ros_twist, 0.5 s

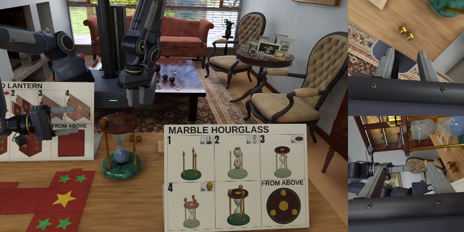R 474 -9 194, -29 96 0, 0 -1 -100, 70. L 308 180 195, 0 0 -100, 57 -82 0, 38. Base. Camera 1221 332 615, -89 0 -46, -2 100 3

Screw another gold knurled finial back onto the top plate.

right_twist: {linear: {x: 0.000, y: 0.000, z: 0.000}, angular: {x: 0.00, y: 0.00, z: 0.00}}
right_gripper: {position: 0.070}
left_twist: {linear: {x: -0.011, y: 0.007, z: -0.100}, angular: {x: 0.01, y: 0.02, z: 1.30}}
left_gripper: {position: 0.038}
cmd_vel: {linear: {x: 0.000, y: 0.000}, angular: {z: 0.000}}
